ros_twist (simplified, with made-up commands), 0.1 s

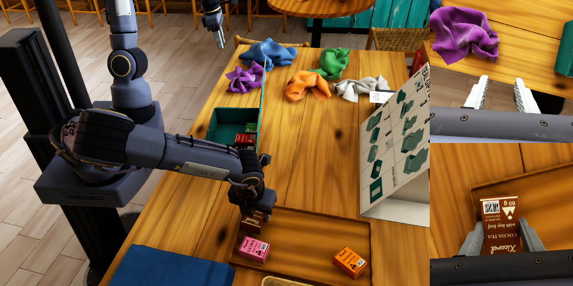R 516 -246 52, 8 24 -97, 95 -31 0, 51. L 353 434 240, 18 0 -98, 0 -100 0, 40. Base. Camera 553 -869 808, -16 76 -63, 99 13 -9

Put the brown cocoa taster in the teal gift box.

right_twist: {linear: {x: 0.003, y: -0.001, z: 0.158}, angular: {x: 0.00, y: 0.00, z: 0.00}}
right_gripper: {position: 0.041}
left_twist: {linear: {x: 0.000, y: 0.000, z: 0.000}, angular: {x: 0.00, y: 0.00, z: 0.00}}
left_gripper: {position: 0.040}
cmd_vel: {linear: {x: 0.000, y: 0.000}, angular: {z: 0.00}}
